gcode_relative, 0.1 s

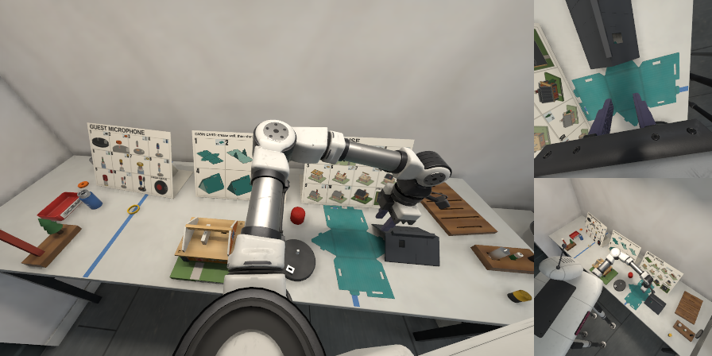R 474 -444 153, 0 1 -100, -95 30 1, 35. Base. Camera 250 -17 651, 70 -15 -70, -21 -98 0

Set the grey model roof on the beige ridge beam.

G91 G1 X-4.3 Y-24.2 Z-1.3
